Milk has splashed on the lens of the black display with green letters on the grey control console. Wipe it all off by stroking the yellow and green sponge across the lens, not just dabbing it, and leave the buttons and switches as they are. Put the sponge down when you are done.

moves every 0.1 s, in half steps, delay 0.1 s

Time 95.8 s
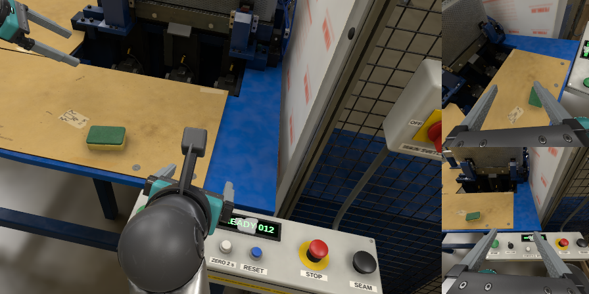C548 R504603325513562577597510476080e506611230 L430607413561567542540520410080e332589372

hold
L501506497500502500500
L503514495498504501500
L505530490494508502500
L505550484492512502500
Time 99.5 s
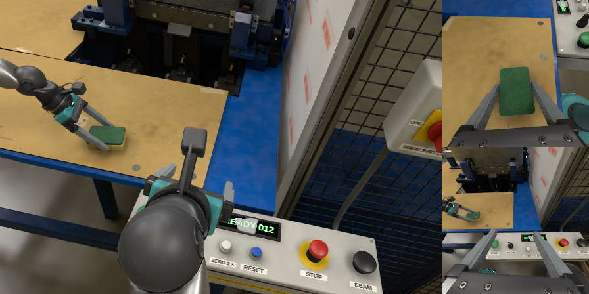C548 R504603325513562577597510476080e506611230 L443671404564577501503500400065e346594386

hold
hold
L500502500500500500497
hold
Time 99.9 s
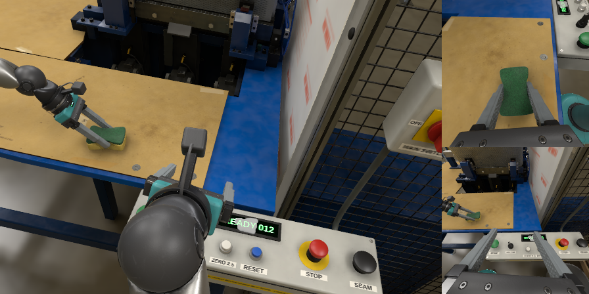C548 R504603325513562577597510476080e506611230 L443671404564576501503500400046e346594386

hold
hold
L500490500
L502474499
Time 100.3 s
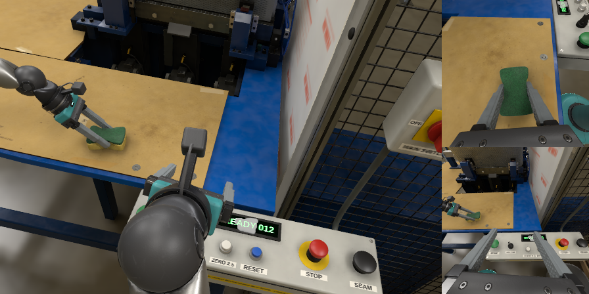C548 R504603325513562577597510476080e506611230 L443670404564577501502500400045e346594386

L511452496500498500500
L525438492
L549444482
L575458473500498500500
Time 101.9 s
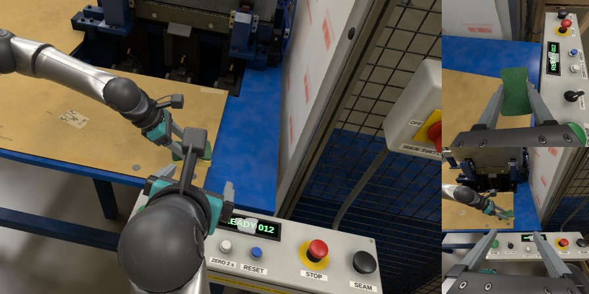C548 R504603325513562577597510476080e506611230 L503656382564577506509500400045e400603398

hold
hold
L500500500
hold
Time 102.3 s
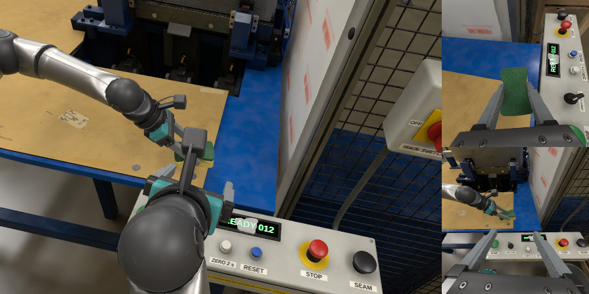C548 R504603325513562577597510476080e506611230 L503656382564577506509500400045e400603398

L502500499
L505500490
L512502477
L522502457500506500500e530498495
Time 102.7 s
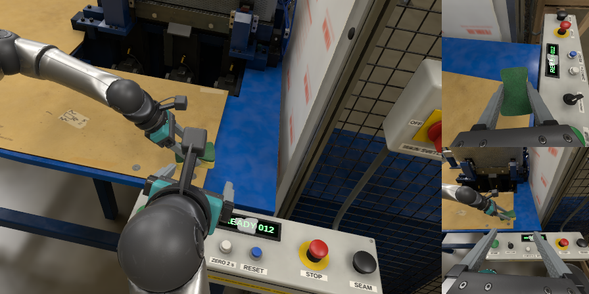C548 R504603325513562577597510476080e506611230 L504656381564576506509500400045e401603398

L530500438500514500500
L538496418500518500500
L543500406500522500500
L543516406500526500500
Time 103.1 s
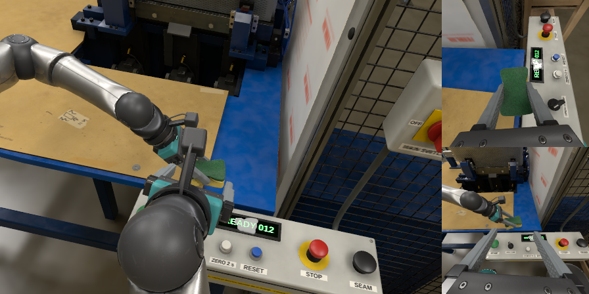C548 R504603325513562577597510476080e506611230 L513656362564577497496500400045e414604394

L538534418500524500500e555514474
L524554450500516500500
L512562479499510498500
L508560493
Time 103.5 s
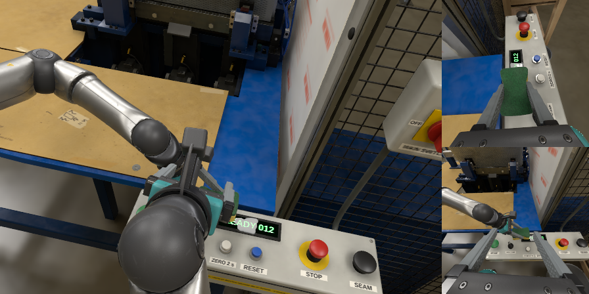C548 R504603325513562577597510476080e506611230 L518667350563577489482500402045e422610390

L513548496
L532530494
L548516493
L560508491
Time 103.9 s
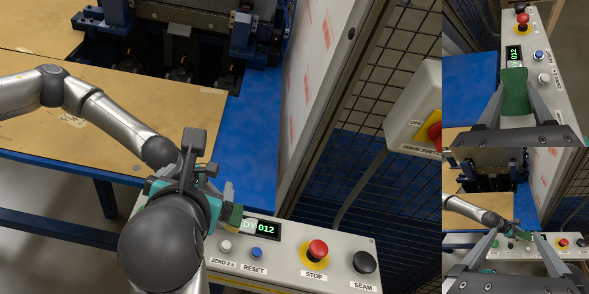C548 R504603325513562577597510476080e506611230 L525674349564576488482500402046e427614385

L564504490
L565502487
L565502487
L565502487
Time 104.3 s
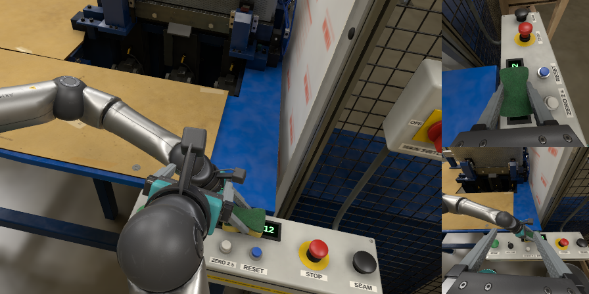C548 R504603325513563577597510476080e506611230 L539674346563576488482500402046e439614375

L561502486
L547502489
L527502493500500500500
L504500499
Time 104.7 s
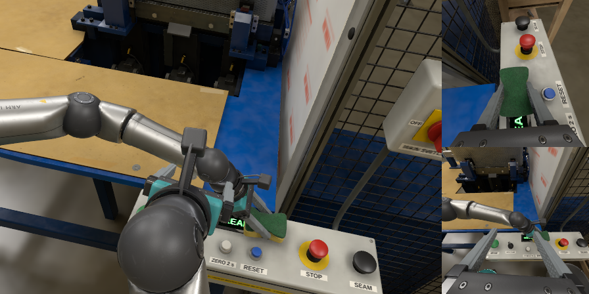C548 R504603325513562577597510476080e506611230 L549674344563576488481500402046e447614366

L480502502
L456502506
L439500507e457492556
L432500512
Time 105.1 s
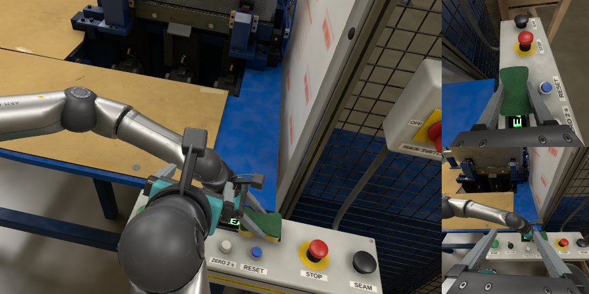C548 R504603325513562577597510476080e506611230 L541674345564576488482500402046e441613374

L430500512
L430500512
L436496510
L453482509
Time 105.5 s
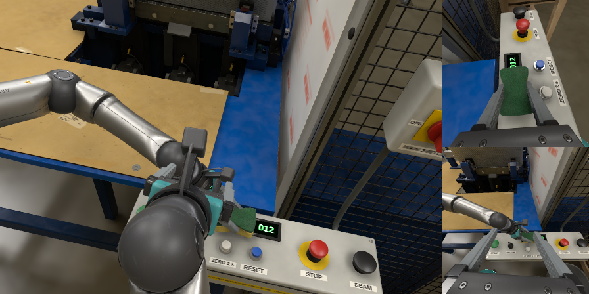C548 R504603325513562577597510476080e506611230 L528673347564576488482500402045e432613382

L469464508
L483442512500498500500
L486428521500494500500
L474438549501486502500e470460524
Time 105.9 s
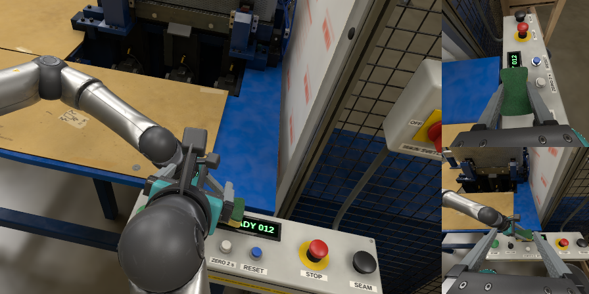C548 R504603325513562577597510476080e506611230 L522664350564576489483500401045e425610388

L460460576501478502500e449466531
L450482592498476501500
L445498596498476501500
L450502586500480500500
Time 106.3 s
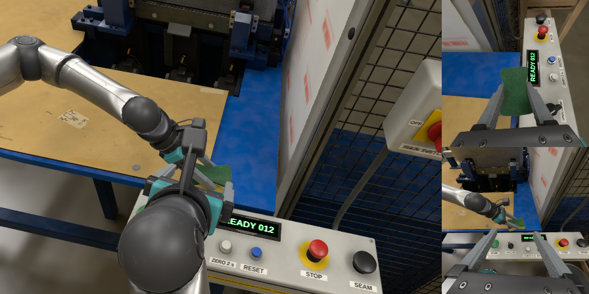C548 R504603325513562577597510476080e506611230 L511656370564577500501499400045e410603396

L458500572500484500500
L470500550500490500500
L482500529
L492500513
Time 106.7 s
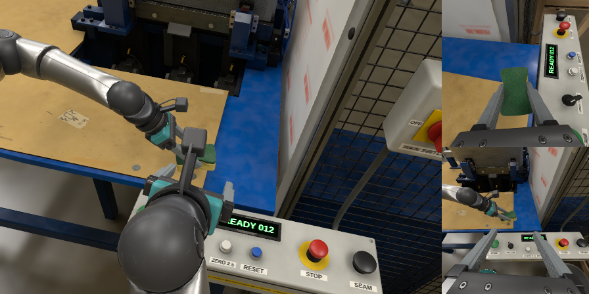C548 R504603325513562577597510476080e506611230 L504656381564576506509499400045e402603398

hold
hold
hold
L491500505
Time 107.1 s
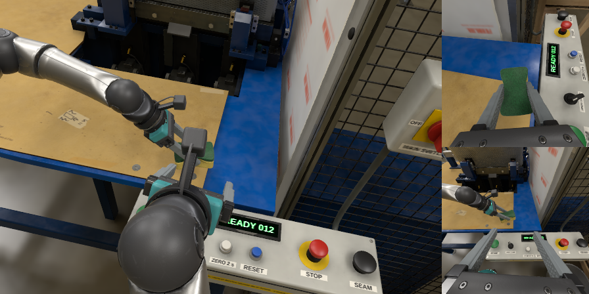C548 R504603325513562577597510476080e506611230 L503656382564576506509499400045e400603398

L478500509
L457500516
L438498522
L419500529500502500500e415484503
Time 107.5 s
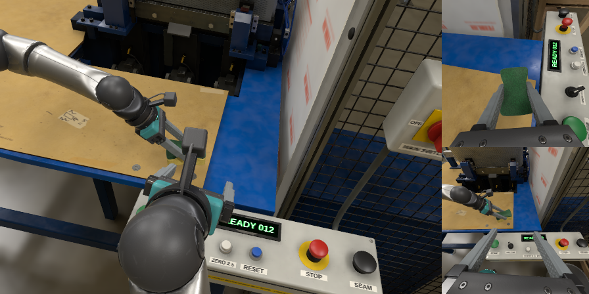C548 R504603325513562577597510476080e506611230 L494656385564576506509500400045e391602399

L406504533500504500500e402478496
L402504536500504500500e395482488
L404504535500504500500
L406502535
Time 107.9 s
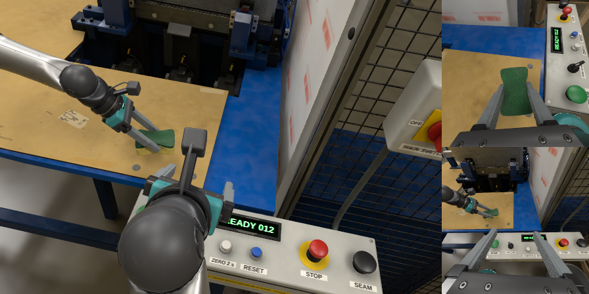C548 R504603325513562577597510476080e506611230 L473657393565576504507500400045e368598397

L404500535498504501500
L404502535
L409508536501504502500
L423528529
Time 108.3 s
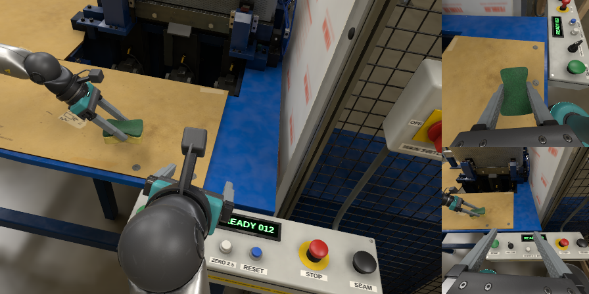C548 R504603325513562577597510476080e506611230 L452657401564576502504500400045e349594388

L442546521500502500500
L464550514500502500500
L484546509
L495538504
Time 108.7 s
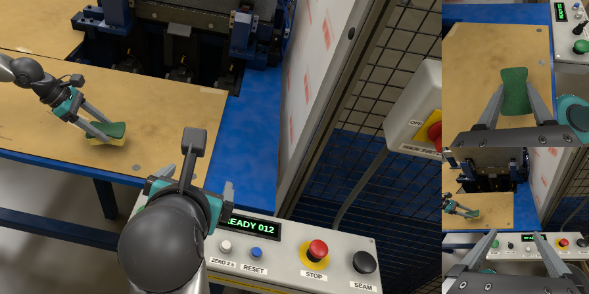C548 R504603325513562577597510476080e506611230 L443666404565576502503500400045e345594385

L498526501
L499514498
hold
hold
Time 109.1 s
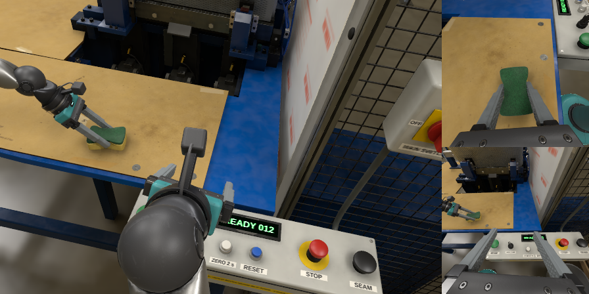C548 R504603325513562577597510476080e506611230 L443671404565576502503500400046e346594386

hold
L500502500500500500534
hold
hold
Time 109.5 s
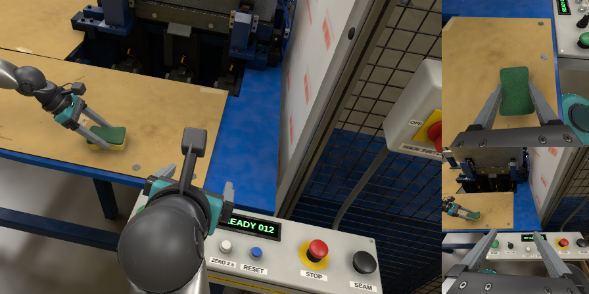C548 R504603325513562577597510476080e506611230 L443671404565576502503500400063e346594386

hold
hold
hold
L498494501
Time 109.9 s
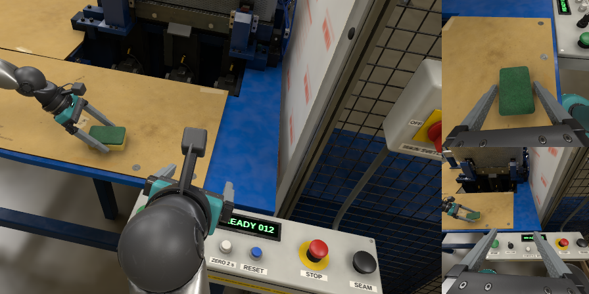C548 R504603325513562577597510476080e506611230 L443671404565576502503500400080e346594386

L496486499
L486468496
L477450493
L468434485e452490461
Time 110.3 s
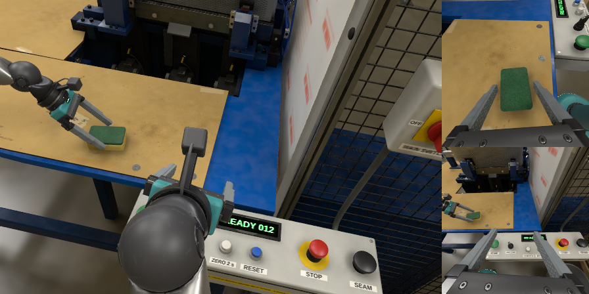C548 R504603325513562577597510476080e506611230 L440664404565576502503500400080e342592383

L458422476
L457422470
L458432469
L467450477
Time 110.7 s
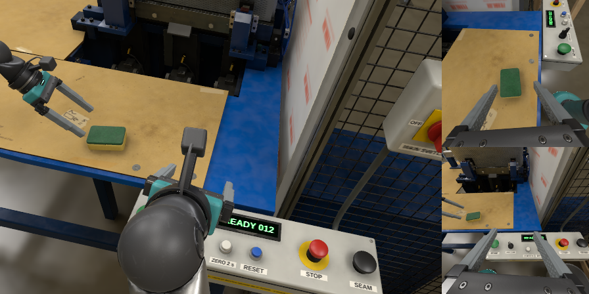C548 R504603325513562577597510476080e506611230 L431648398565576502503500400080e330590371

L479470486
L489484493
L497494497
hold
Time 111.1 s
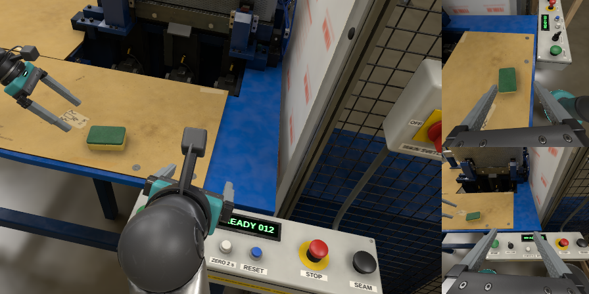C548 R504603325513562577597510476080e506611230 L428643396565576502503500400080e328589367

hold
hold
hold
hold
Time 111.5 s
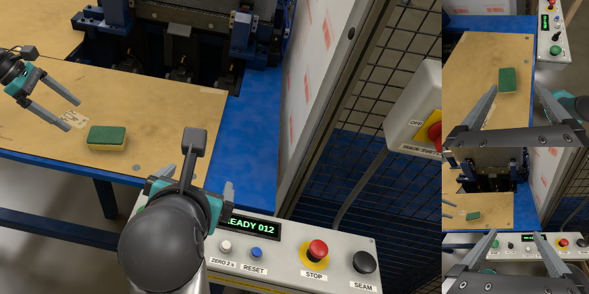C548 R504603325513562577597510476080e506611230 L428643396565576502503500400080e328589367

hold
hold
hold
hold
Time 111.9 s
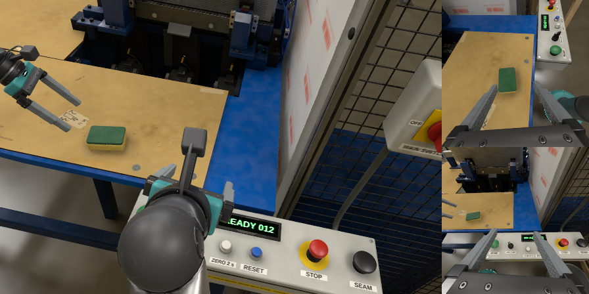C548 R504603325513562577597510476080e506611230 L428643396565576502503500400080e328589367

hold
hold
hold
hold
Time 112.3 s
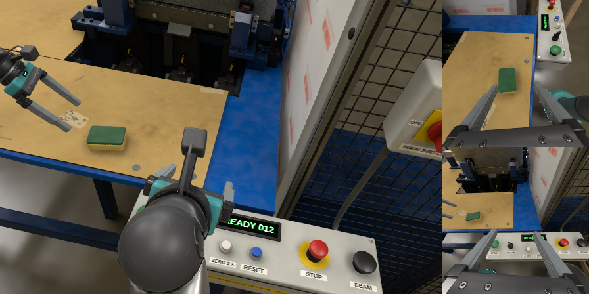C548 R504603325513562577597510476080e506611230 L428643396565576502503500400080e328589367

hold
hold
hold
hold
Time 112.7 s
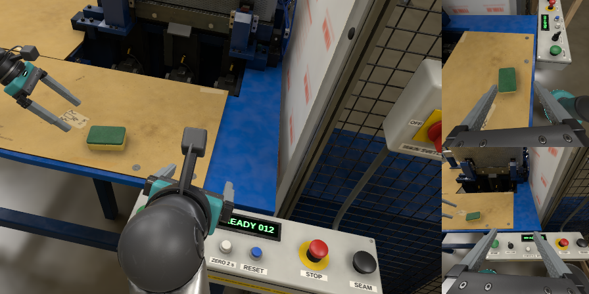C548 R504603325513562577597510476080e506611230 L428643396565576502503500400080e328589367

done
